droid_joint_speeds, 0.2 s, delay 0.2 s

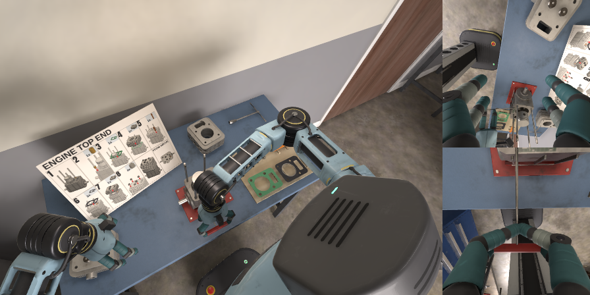R joints 81 17 -93 116 -92 86 16, 285 23 159, -15 2 -99, -12 -99 -1, 0, tips 19 0 126, 19 8 128, -19 43 131, -19 -41 131. L joints 92 85 -78 128 -74 92 53, 363 274 282, 3 -20 -98, 99 14 0, 82, tips 19 49 131, 19 -49 131, -19 -49 131, -19 49 131. Torso joints 729. Base. Camera 135 154 923, 41 -35 -84, -58 -81 6

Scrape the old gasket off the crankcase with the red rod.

[-0.01, 0.20, -0.02, 0.18, -0.02, -0.01, -0.03, 1.00, 0.000, 0.000, 0.000, 0.000, 0.000, 0.000, 0.000, 0.000, 0.000, 0.000, 0.000, 0.000, 0.00, 0.00, 0.00, 0.00, 0.00, 0.00, 0.00, 0.26, 0.000, 0.000, 0.000, 0.000, 0.000, 0.000, 0.000, 0.000, 0.000, 0.000, 0.000, 0.000, 0.000, 0.000, 0.000, 0.00]
